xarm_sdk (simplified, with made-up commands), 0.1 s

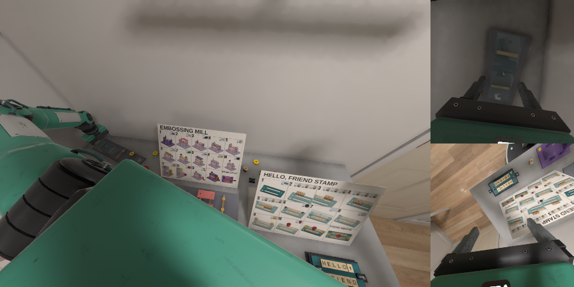R 407 -409 410, 0 0 -100, 0 100 0, 110. L 270 880 51, 0 0 -100, 100 5 0, 76. Base. Head 29 52. Camera 119 38 742, 54 30 -78, 48 -88 0
right.set_servo_cartesian([406.6, -408.9, 410.2, -180.0, -0.1, -180.0])
right.set_gripper_position(850)
left.set_servo_cartesian([269.5, 880.2, 51.4, 179.8, 0.0, 92.8])
left.set_gripper_position(585)
base.move(0.0, 0.0, 0.0)
head.move(28.7, 51.6)

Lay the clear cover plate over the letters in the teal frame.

right.set_servo_cartesian([406.7, -408.9, 410.1, -180.1, -0.1, -180.0])
left.set_servo_cartesian([269.2, 879.2, 49.0, 179.8, 0.0, 92.8])
left.set_gripper_position(523)
base.move(0.1, 0.2, 0.0)
